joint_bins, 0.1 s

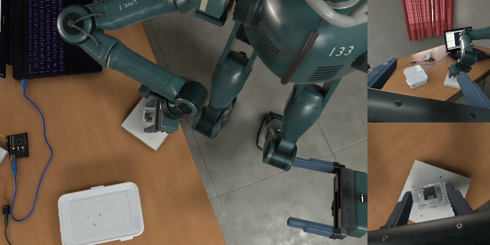R joints 69 54 -94 139 -129 114 151, 315 -275 800, 20 -49 -85, -93 -37 0, 60. L joints 27 29 -1 128 99 -70 137, 389 88 1074, 21 -97 -7, -93 -18 -32, 110. Torso joints 306. Camera 526 -80 1757, -24 -11 -97, -42 91 0

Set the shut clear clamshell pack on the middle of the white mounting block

127 127 127 127 126 127 128 129 128 128 128 128 128 128 128 255 128
